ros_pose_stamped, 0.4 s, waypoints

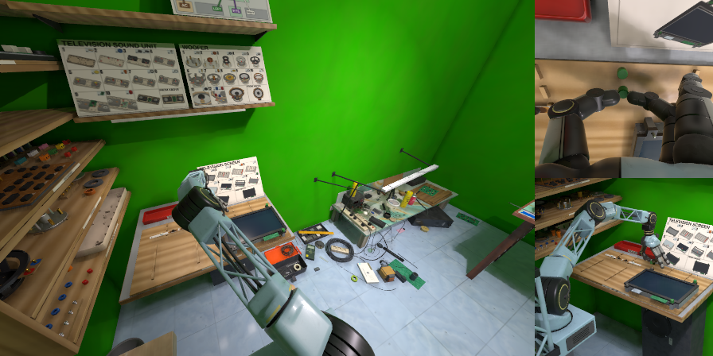R 941 156 44, 0 -9 -100, 0 -100 9, 10, tips 0 -18 158, 30 103 173, 0 15 160, -30 98 176. Base. Camera 22 168 839, 77 -34 -54, -40 -91 0
pose: {position: {x: 0.9407, y: 0.1558, z: 0.0441}, orientation: {x: 0.999, y: 0.001, z: 0.002, w: 0.043}}
gripper: {position: 0.0101}
thumb: {thumb_x: 0.0000, thumb_y: -0.0183, thumb_z: 0.1583}
index: {index_x: 0.0303, index_y: 0.1029, index_z: 0.1735}
middle: {middle_x: 0.0000, middle_y: 0.0151, middle_z: 0.1602}
ring: {ring_x: -0.0303, ring_y: 0.0980, ring_z: 0.1755}
base: {forward: 0.0000, left: 0.0000, turn_left: 0.000}

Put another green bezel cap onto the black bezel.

pose: {position: {x: 0.8977, y: 0.1461, z: 0.0936}, orientation: {x: 0.999, y: 0.001, z: 0.001, w: 0.043}}
gripper: {position: 0.0000}
thumb: {thumb_x: 0.0000, thumb_y: -0.0084, thumb_z: 0.1529}
index: {index_x: 0.0303, index_y: 0.1086, index_z: 0.1696}
middle: {middle_x: 0.0000, middle_y: -0.0008, middle_z: 0.1513}
ring: {ring_x: -0.0303, ring_y: 0.0979, ring_z: 0.1756}
